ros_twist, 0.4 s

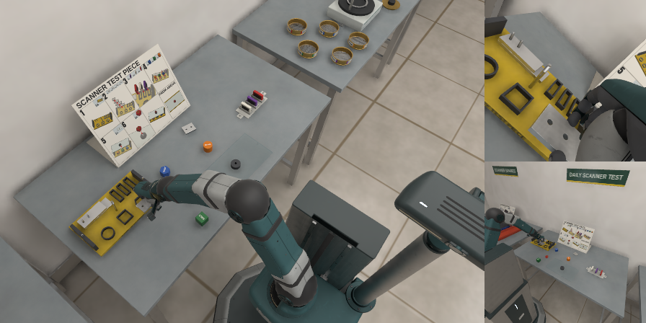R 93 -561 97, 0 0 -100, 3 -100 0, 22, tips 17 21 106, 17 72 108, 6 45 63. Base. Camera 393 6 1301, -45 -29 -85, -60 80 5

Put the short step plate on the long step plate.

twist: {linear: {x: 0.000, y: 0.000, z: 0.000}, angular: {x: 0.00, y: 0.00, z: 0.00}}
gripper: {position: 0.007}
thumb: {thumb_x: 0.000, thumb_y: 0.000, thumb_z: 0.000}
index: {index_x: 0.000, index_y: 0.000, index_z: 0.000}
middle: {middle_x: 0.000, middle_y: 0.000, middle_z: 0.000}
cmd_vel: {linear: {x: 0.249, y: 0.000}, angular: {z: 0.000}}
